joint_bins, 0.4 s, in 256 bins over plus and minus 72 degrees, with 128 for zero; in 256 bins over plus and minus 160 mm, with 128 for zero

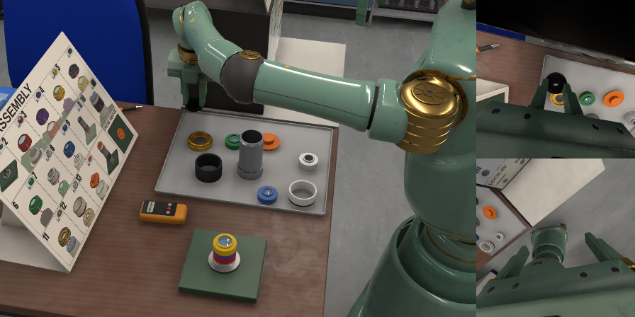R joints 127 45 -82 129 -105 121 -134, 381 -158 263, 0 0 -100, 0 -100 0, 110. L joints 108 21 -104 62 127 -95 2, 657 165 80, 1 0 -100, -92 -40 -1, 29. Torso joints 191. Base. Camera -87 1172 1032, 39 -63 -67, -84 -54 3

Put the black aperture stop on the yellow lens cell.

128 128 128 128 128 128 128 255 142 143 125 148 138 119 139 53 128 128 128 128
